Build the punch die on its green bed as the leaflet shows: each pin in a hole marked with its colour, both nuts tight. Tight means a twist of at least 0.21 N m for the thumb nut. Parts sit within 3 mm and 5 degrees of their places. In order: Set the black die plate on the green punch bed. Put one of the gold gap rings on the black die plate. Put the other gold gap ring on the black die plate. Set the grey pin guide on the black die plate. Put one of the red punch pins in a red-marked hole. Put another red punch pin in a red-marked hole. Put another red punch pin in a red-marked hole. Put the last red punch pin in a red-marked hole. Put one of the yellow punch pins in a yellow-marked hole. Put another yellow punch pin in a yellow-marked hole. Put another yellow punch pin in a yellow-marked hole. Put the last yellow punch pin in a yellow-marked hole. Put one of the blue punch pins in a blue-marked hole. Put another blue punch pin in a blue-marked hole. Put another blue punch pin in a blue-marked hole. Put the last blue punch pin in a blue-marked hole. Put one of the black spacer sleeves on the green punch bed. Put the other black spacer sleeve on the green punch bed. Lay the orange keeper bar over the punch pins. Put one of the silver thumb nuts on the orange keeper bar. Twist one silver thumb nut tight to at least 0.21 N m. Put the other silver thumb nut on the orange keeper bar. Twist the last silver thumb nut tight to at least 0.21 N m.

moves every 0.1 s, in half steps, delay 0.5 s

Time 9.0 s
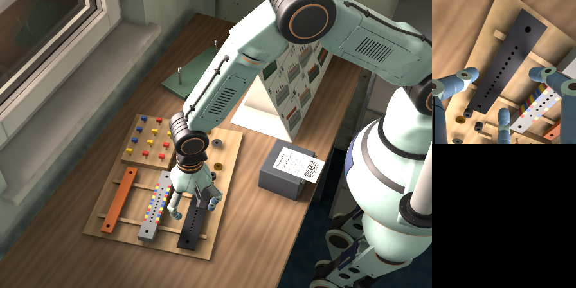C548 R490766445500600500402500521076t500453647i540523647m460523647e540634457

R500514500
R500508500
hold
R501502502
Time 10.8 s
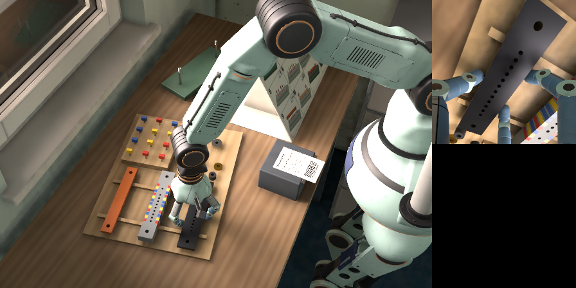C548 R490776445499600500402499522061t500460647i533519646m467519646e536641457

Rt500514496i484491495m516490494
Rt500527490i469482485m531482484
Rt500536484i461477475m539476474
Rt500535484i472478481m528477480
Rt500540481i486477489m513476489
Rt500538483i497478496m503477496
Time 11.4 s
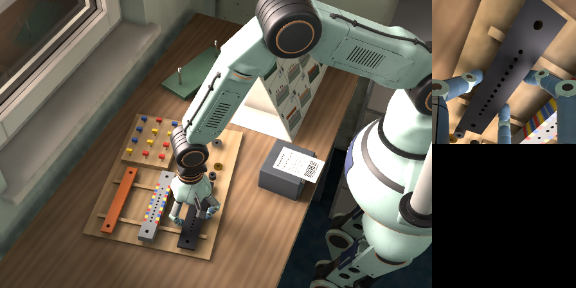C548 R490776446499600500402499522059t500460647i532519646m469518647e536641457

Ri497477495m503476495
R500496500i497475492m503474492
R500494500
R500494500t500539482i497475491m501474491
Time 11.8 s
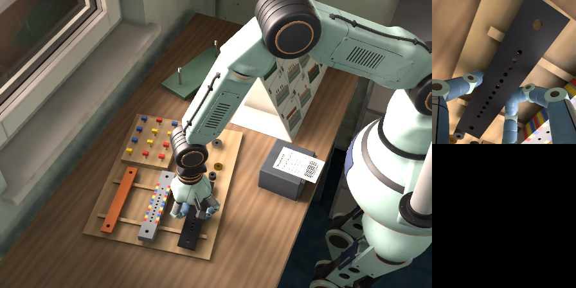C548 R490777445500600500402500522030t500462646i505515636m496515636e536641457

R500488500i498474492m500473492
R499472503t500540481i500474492m499473492
R499456510500502500500i501474492m498473492
R496440531500504500500i502474493m497473493
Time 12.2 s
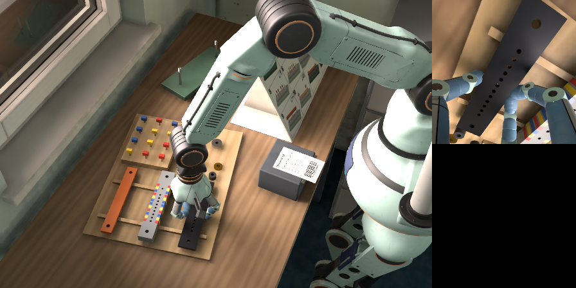C548 R490776445500600500402500522030t500461647i507514640m495514640e536641457

R495430555500506500500
R492436575499508498500i503474493m496474494
R490448587499510498500
R491460593500510500500
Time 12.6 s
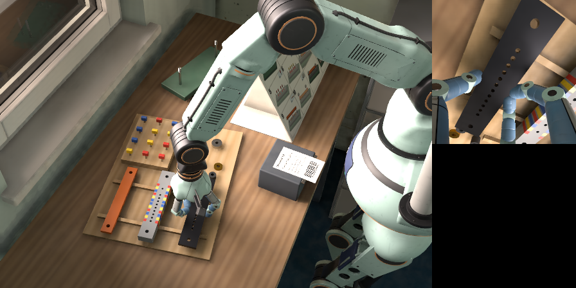C548 R490773446500600500402500522029t500460647i507512640m494512640e537639457

R490464596502508499500
R490468599502510499500
R490474599500512500500
R490476599500512500500
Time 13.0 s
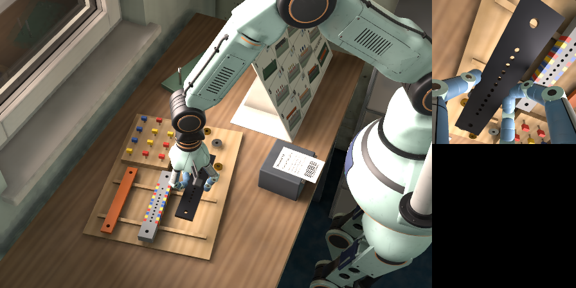C548 R488760459499600499404500527029t500459647i508511640m493512640e542630465

R491478601502510499500
R490480603502510499500
R490482599500512500500
R490484599500512500500t500542480i503475494
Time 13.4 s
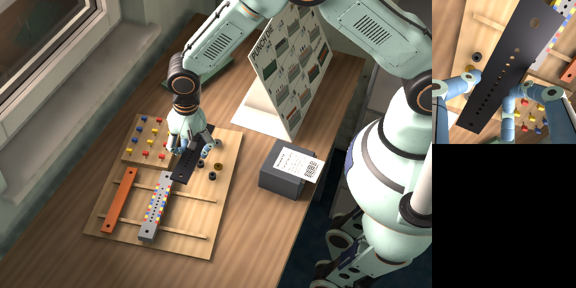C548 R486753477499600500406499533030t500459647i508511640m493512641e545626476

R491486601502512499500
R490488603502512499500
R491488601500512500500
R492490602500512500500
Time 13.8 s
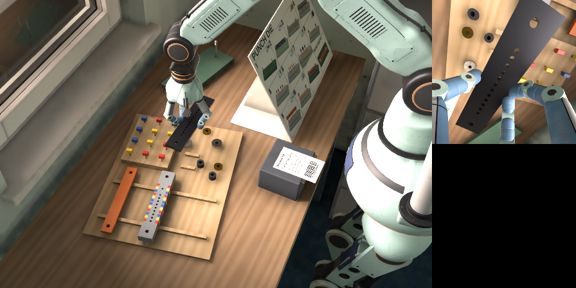C548 R484749499499600500409500540030t500459647i508511640m493512641e546627487

R491492601502510499500
R489494601502510499500
R490494603500510500500
R490496603501510502500
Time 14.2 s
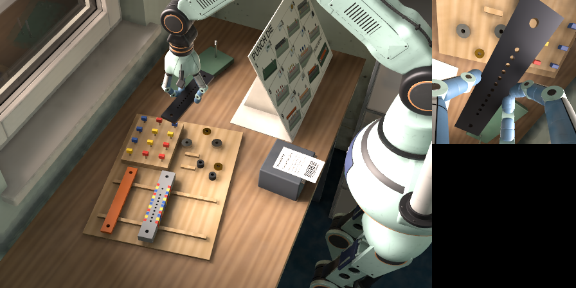C548 R482747521500600500413500548030t500459646i508512641m493512641e546631498

R491500601501508502500
R490502596500508500500
R491506589502506499500
R493510567503504501500
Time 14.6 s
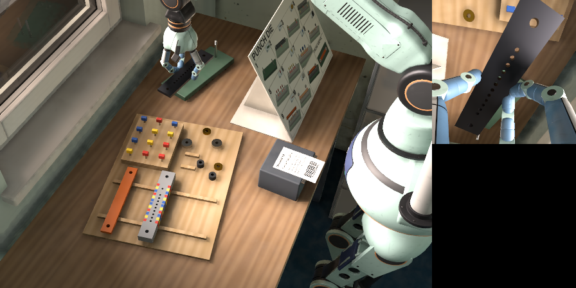C548 R479745546500600500417500556030t500459646i509512641m493512641e545639509

R495512546501504502500
R498506522
R499500507
hold
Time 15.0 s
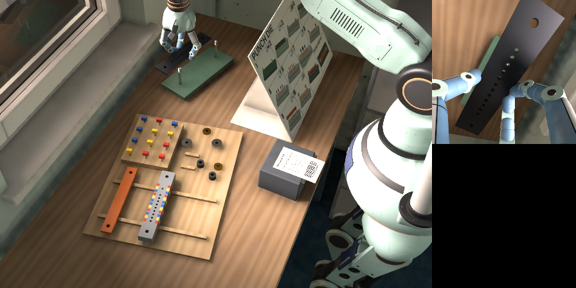C548 R477746568500600499421501562030t500459646i509512641m492512641e544653520

hold
R514510506499500498500
R529526516498502496500
R539536522495502496500
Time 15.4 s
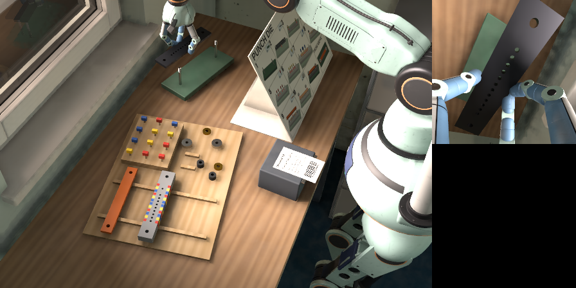C548 R476748576499600500422500563030t500459646i509512641m492512641e544665526

R542536523494502494500
R537534519494502494500
R525526514496502497500
R514512509
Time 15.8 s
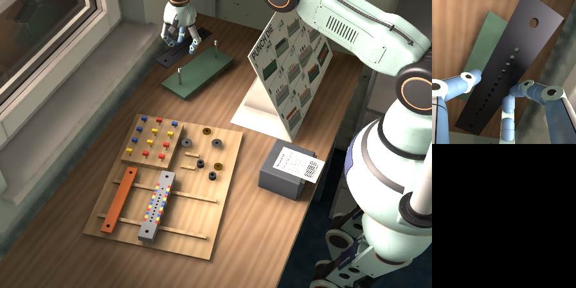C548 R478750577500600499423501563030t500459646i509512641m492512641e544665526

R505504502
hold
hold
hold
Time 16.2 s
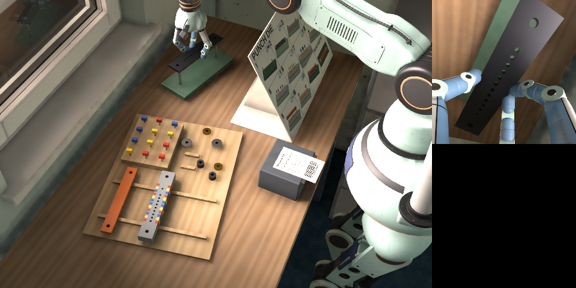C548 R486758582504600496424505564030t500459646i509512641m492512641e546670530

R503496501496502497500
R504498503496504497500
R503502501497504499500
R503506501i501475492m495474494
R503508501
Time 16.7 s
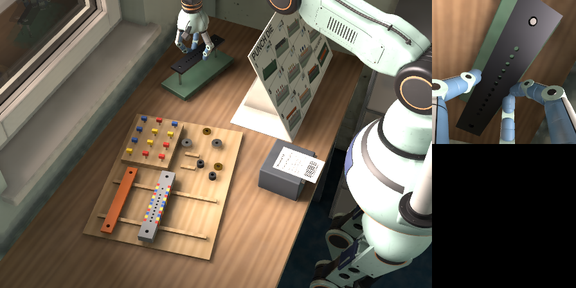C548 R487760582504600496424506565030t500459646i509511642m493512641e547670531

R503508501
R503506501
hold
R503500501
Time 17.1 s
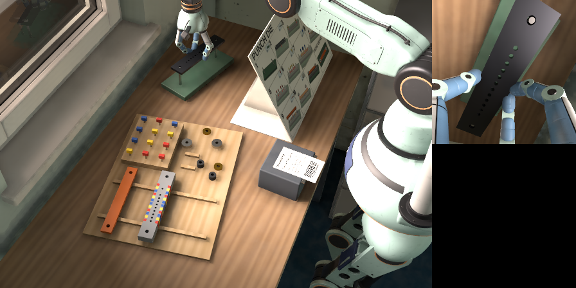C548 R487760583504600494425507566030t500459646i510511642m493512641e547673532

hold
hold
R503498501500502500500
R503498501501504502500
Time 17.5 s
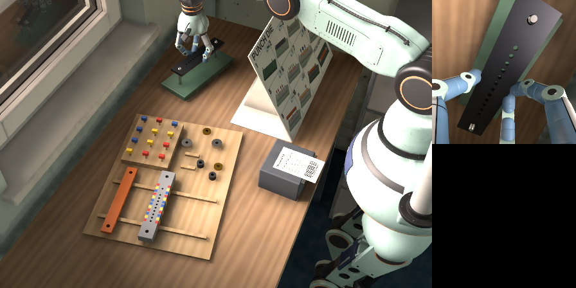C548 R487762583504600493425507566031t500459646i510511642m493512641e547675532

R503502501501504502500
R502506499
R502512499
R502516499
R502518499
R502522499
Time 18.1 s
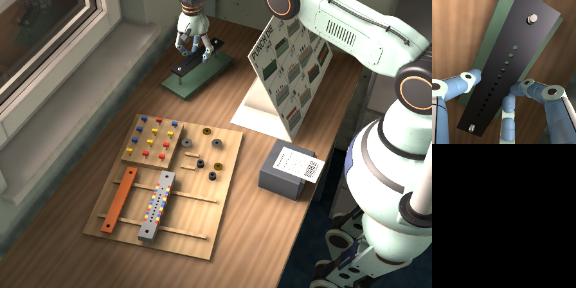C548 R487763583503600494426507567030t500459646i510511642m493512641e547674532

hold
Rt500542483i481485483m516483484
hold
R502520499i482484485m514483486
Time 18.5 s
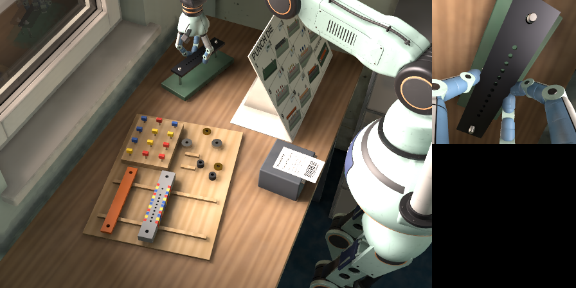C548 R487763583503600494426506567030t500458646i510510641m494511640e547674532

Ri487483489m510482489
R498504501t500535485i486483488m510481489
R493484504t500531486i483488488m515486488
R493486504500502500500t500529487i483490487
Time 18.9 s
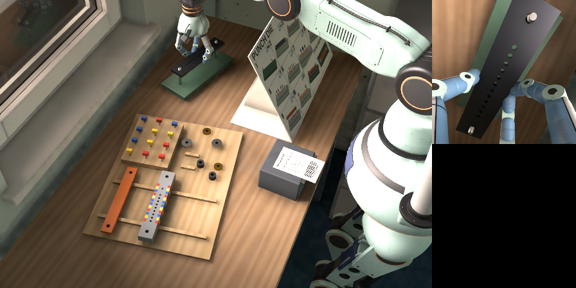C548 R487763583503600494426506567029t500458646i509510640m495511639e547675532

R492488502i482490487m516487487
R494488501t500526487i481490484m517487485
R494488501497502499500t500524489i480491484m517488485
R494488501
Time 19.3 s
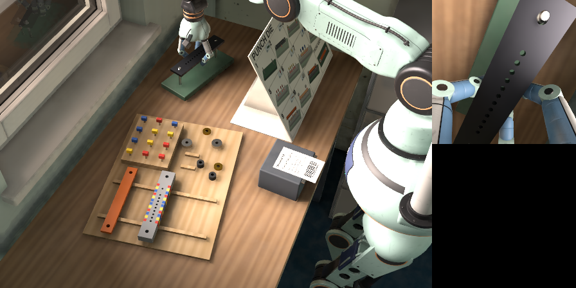C548 R488767582503600494426507567011t500473643i506505637m497506636e547676532

R495488503t500522490i478492483m518489484
hold
R497490499499502498500
R497492499499504498500t500524489i472491480m524487481
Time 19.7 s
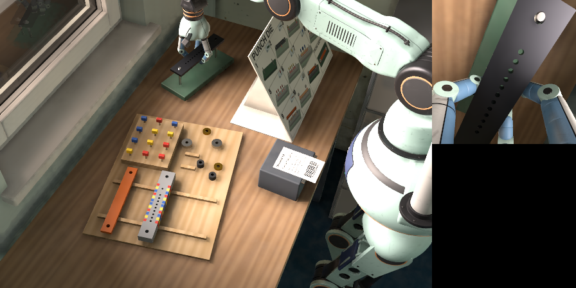C548 R487766582503600494427507568008t500478643i506504638m497505637e547675532

R496490502
Ri472491479
Rt500522489i471491476m525487478
Rt500521490i470492475m526486477
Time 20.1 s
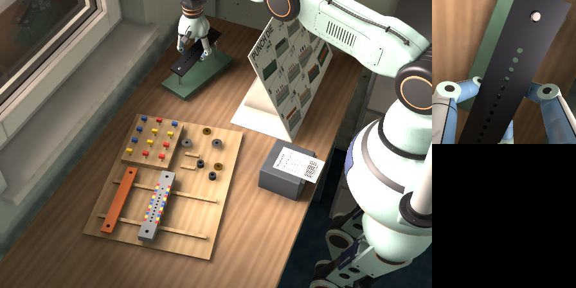C548 R487765582503600493427507567005t500481642i506503638m497505637e547676532

hold
R496496500t500518491i475493481m523488481
Rt500512495i481495488m516492490
Rt500486506i508508508m491505508
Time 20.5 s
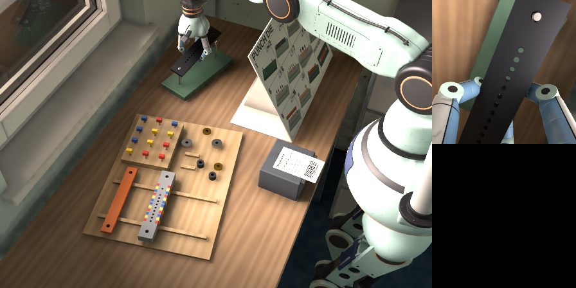C548 R487764582505600492427509568004t500482644i506503639m497506638e547677532

R496492500t500462506i539526513m452524514
Rt500447501i554531508m439532508
Rt500456496i554529500m445528500
Rt500474495i535518494m468515494
Rt500490497m485506495
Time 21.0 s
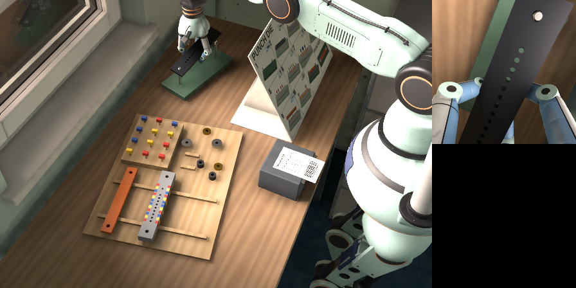C548 R487765582505600492427508567009t500477646i507503640m497507639e547677532

Rt500496498
Rt500498499
Rt500497499
Rt500498500
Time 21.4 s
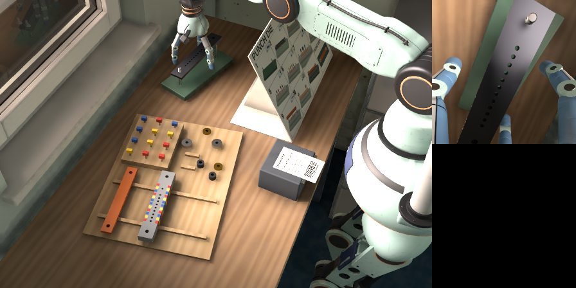C548 R487764582504600492428508568128t500424649i559535651m439538650e547677532

Rt500501500
hold
hold
hold
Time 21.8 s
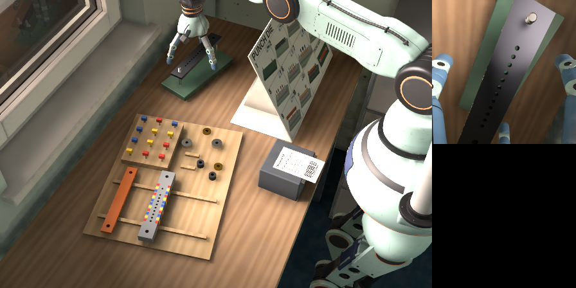C548 R487764582504600492428508569142t500418647i570541647m429541647e547677532

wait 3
R497496499504498495500t500506500i496497500m505497500
R495492498510494490500t500512500i490494500m510494500
R494492497512492489500t500512500m510494500
R494492497512492489500t500509499i492495499m509495499
R495492498511492487500t500506499i492495499m509495499
R495494498511494487500t500505500i491495500m509495500
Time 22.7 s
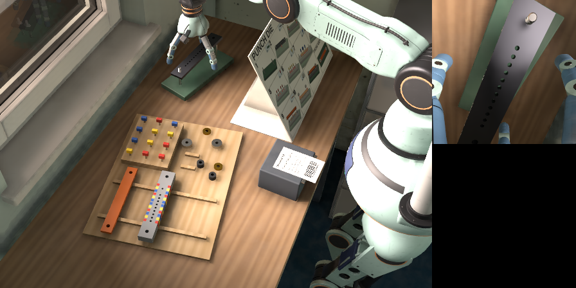C548 R487764582505600493428508569142t500418647i570541647m429541647e547677532

R497496499508496493500t500505500i490494500m510494500
Rt500507500i496498500m505497500
Rt500508500i496498500m504498500
Ri499500500m501500500
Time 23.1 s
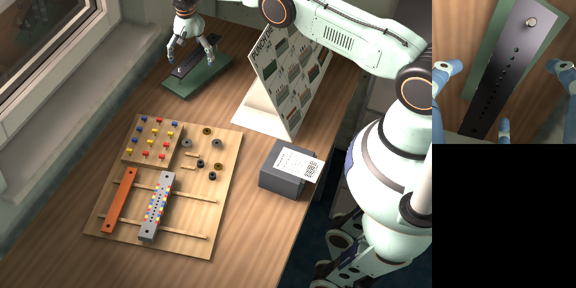C548 R486762582513599502425508565119t500432646i559534647m442534647e544678529

Rt500505501i486492499m513492499
Rt500496500i499500500m501499500
Rt500501500i498499500m502498500
Rt500514499i487492498m513492498
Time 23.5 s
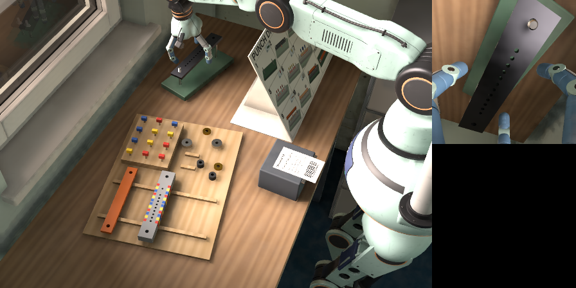C548 R485761582517598507423509564100t500440646i550529647m451528647e542680527

R501498497t500508500i496497500m504498500
Rt500502500i497498500m504498500
Rt500501500m496503501
Rt500503500i502501500
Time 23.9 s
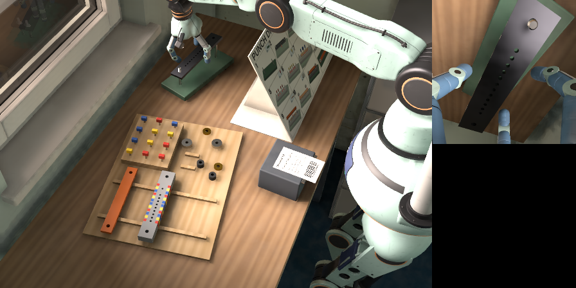C548 R485761582517598507423509564089t500442647i543525647m457525646e542680527

Rm498501500
hold
hold
R500502500504500503500
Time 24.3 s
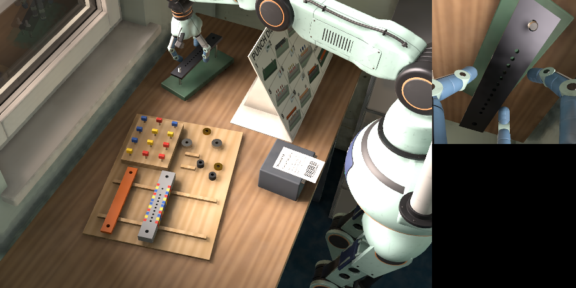C548 R485761582517598507423509564074t500451647i538522646m463521646e542679527

R502504499505498504500
R502502499503498505500
hold
hold
hold
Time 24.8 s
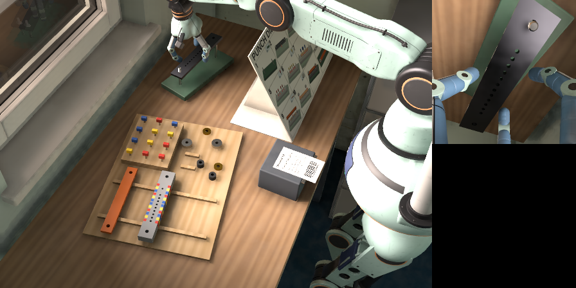C548 R485761582517598507423509564076t500454647i540523646m460523647e542679527

Rt500505500i496498500m504498500
hold
Rt500505500i496498500m504498500
Rt500505500i496498500m504497500
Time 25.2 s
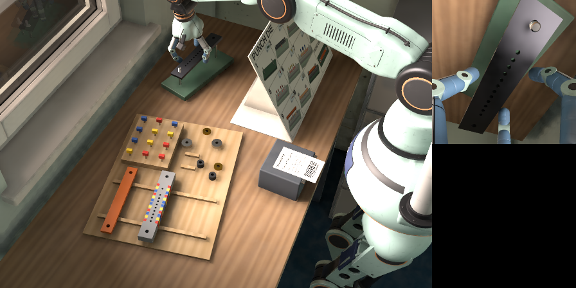C548 R486761582514599509423505563076t500454647i540523646m460523647e543673527

Rt500505500i496498500m504497500
Rt500499500i496498500m504497500
Rt500499500i496497500m504498500
Ri496497500m504498500
Ri496497500m504498500
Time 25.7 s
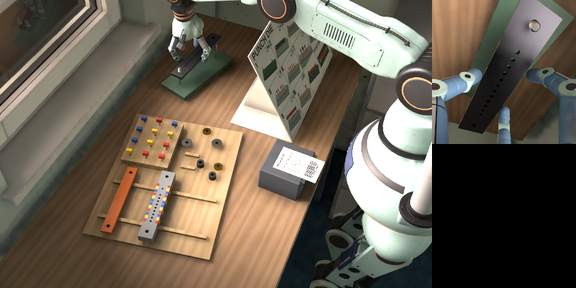C548 R486761582514599509423505563068t500458647i537521647m464521647e543673527

Ri496498500m504497500
Ri496498500m504497500
Ri496498500m505497500
Ri496498500m505497500
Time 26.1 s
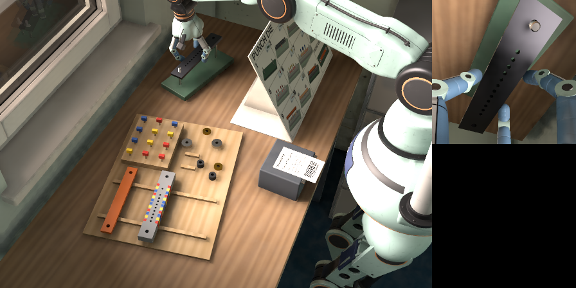C548 R486761582514599509423505563061t500458647i532518647m468518647e543673527

Ri500499500m505496500
Rt500502500i499499500m502497499
Rt500515496i484490493m516489492
Rt500528490i469481481m531480481
